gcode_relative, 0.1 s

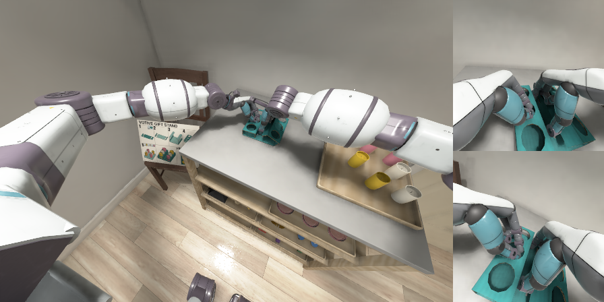R 801 68 863, 1 17 -99, 100 -8 0, 54, tips 21 7 153, 21 109 155, 9 55 92. L 805 109 878, -5 -67 -74, -100 8 0, 0, tips 22 -49 153, 25 -67 154, 9 -54 91. Base. Head 22 52. Camera 208 28 1375, 57 23 -79, 38 -93 0

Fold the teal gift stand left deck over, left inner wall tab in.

T1 G91 G1 X0.0 Y0.0 Z0.0 A0.0 B0.0 C0.0 S53.4
T1 M100 (middle) 0.0 -0.2 1.0
